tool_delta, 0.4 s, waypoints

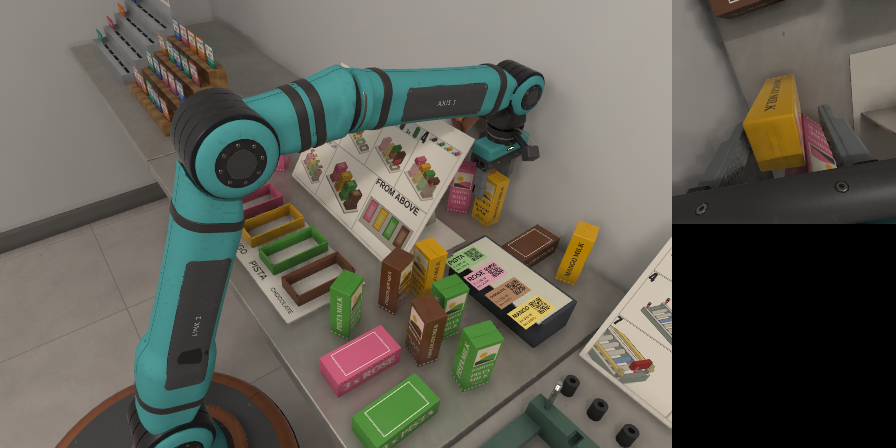R 335 597 839, 4 100 3, -84 5 -55, 64. Base. Camera 694, 0 64 77, 100 0 0

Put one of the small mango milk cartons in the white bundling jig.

R500500499500500500492 B500500500
